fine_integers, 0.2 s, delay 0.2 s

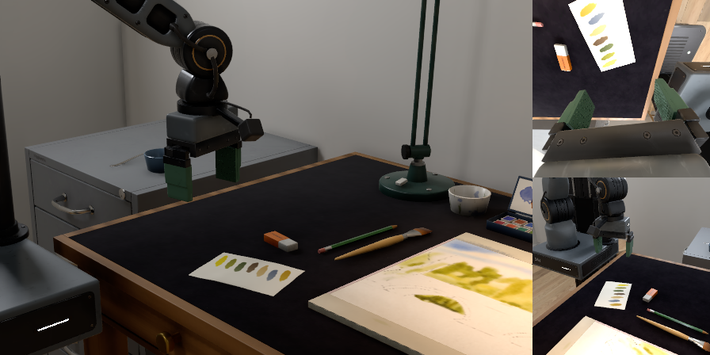R 193 366 134, 0 0 -100, 20 -98 0, 94. Camera 1074 -326 500, -70 64 -31, 68 74 0
19254,36616,13409,-31221,-3089,22,9400

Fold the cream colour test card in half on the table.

22857,39637,7593,-31016,-4743,-46,9400
